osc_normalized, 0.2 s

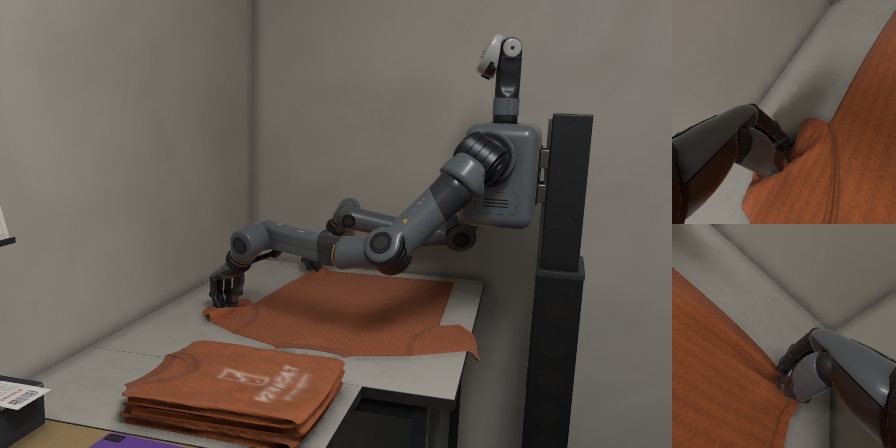R 626 -208 17, -1 -1 -100, 100 7 -1, 0, tips 18 43 121, 25 58 124, 6 59 124, -13 54 121. L 691 245 17, 0 -1 -100, -88 47 -1, 0, tips 17 -45 121, 24 -57 124, 6 -56 124, -13 -52 121. Base. Camera -94 1738 550, 31 -93 -18, -95 -32 3

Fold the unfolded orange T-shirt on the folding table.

[-0.001, -0.001, 0.022, -0.002, 0.012, 0.001, 1.00, 0.000, 0.000, 0.000, 0.000, 0.000, 0.000, 0.000, 0.000, 0.000, 0.000, 0.000, 0.000, -0.008, -0.004, 0.094, 0.003, -0.009, 0.007, 1.00, 0.000, 0.000, 0.000, 0.000, 0.007, -0.003, 0.000, 0.000, 0.000, 0.000, 0.000, 0.000, 0.000, 0.000, 0.000]
